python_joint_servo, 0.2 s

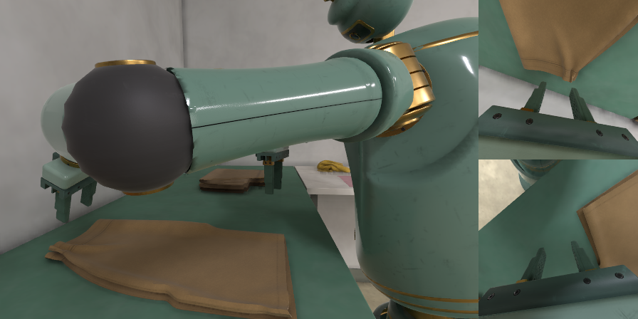R joints 109 6 -92 115 -120 105 -109, 358 35 103, 0 0 -100, -9 100 0, 50. L joints 81 69 -64 99 94 -76 70, 617 393 105, 53 -10 -84, -25 93 -27, 46. Torso joints 205. Base. Camera 75 649 259, 53 -84 -12, -85 -53 -1
right.servo_j([1.900, 0.111, -1.602, 2.013, -2.097, 1.839, -1.909])
right.gripper.move(0.050)
left.servo_j([1.407, 1.203, -1.108, 1.731, 1.636, -1.323, 1.223])
left.gripper.move(0.046)
torso.move(0.205)
base.move(0.000, 0.000, 0.000)

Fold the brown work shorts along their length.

left.servo_j([1.416, 1.181, -1.105, 1.681, 1.697, -1.355, 1.099])
left.gripper.move(0.043)
